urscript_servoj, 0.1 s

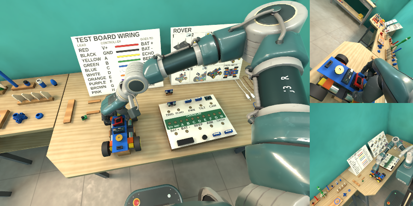R joints 102 27 -116 114 97 -32 -8, 402 88 883, 0 -3 -100, 1 100 -3, 36, tips 15 12 124, 15 82 126, 7 44 72, -10 40 62, -21 39 57. Torso joints 645. Base. Head -10 54. Camera 125 -14 1357, 57 -10 -81, -17 -99 0
servoj([1.7877, 0.4634, -2.0185, 1.9963, 1.6941, -0.5654, -0.1393])
rq_move(159)
set_thumb([0.015, 0.012, 0.124])
set_index([0.015, 0.082, 0.126])
set_middle([0.007, 0.044, 0.072])
set_ring([-0.010, 0.040, 0.062])
set_little([-0.021, 0.039, 0.057])
set_torso([0.645])
set_base([0.000, 0.000, 0.0000])
set_head([-0.1671, 0.9498])

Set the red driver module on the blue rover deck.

rq_move(158)
set_middle([0.007, 0.043, 0.073])
set_ring([-0.010, 0.039, 0.064])
set_little([-0.021, 0.039, 0.059])
set_base([0.000, 0.000, 0.0001])
set_head([-0.1691, 0.9488])
